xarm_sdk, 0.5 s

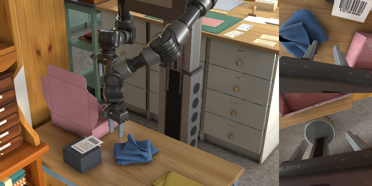R 273 -160 167, 0 0 -100, 0 -100 0, 110. L 525 115 88, 0 0 -100, -8 -100 0, 46. Base. Camera 1638 1184 1109, -67 -57 -47, -64 77 0
right.set_servo_cartesian([273.3, -160.1, 167.2, -180.0, 0.0, 0.0])
right.set_gripper_position(850)
left.set_servo_cartesian([524.5, 115.3, 88.0, 179.7, 0.2, -4.8])
left.set_gripper_position(358)
base.move(0.0, 0.0, 0.0)

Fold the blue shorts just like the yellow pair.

right.set_servo_cartesian([273.1, -159.9, 167.3, -180.0, 0.0, 0.0])
left.set_servo_cartesian([524.0, 118.0, 50.2, 179.7, 0.1, -4.8])
